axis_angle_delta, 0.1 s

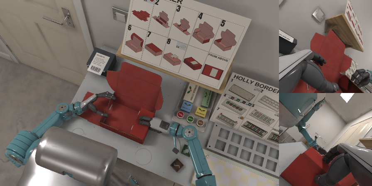R 396 -71 941, -2 62 -78, -3 78 62, 48, tips 15 13 125, 21 75 126, 4 77 125. L 399 128 937, 5 -100 -8, -98 -3 -20, 73, tips 19 -9 125, 21 -96 126, 4 -99 125. Base. Camera 24 -215 2281, 35 17 -92, 44 -90 0

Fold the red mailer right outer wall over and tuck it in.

right position: 0.0 0.1 -0.1; rotation: -0.54 0.81 0.22 0.1; gripper: 4.6; thumb: 0.0 0.1 0.0; index: 0.0 -0.1 0.0; middle: 0.0 -0.1 -0.1
left position: -1.0 0.0 -0.5; rotation: -0.90 -0.44 0.00 0.5; gripper: 7.1; thumb: -0.4 0.1 0.0; index: 0.0 1.1 0.0; middle: 0.0 -0.4 0.1
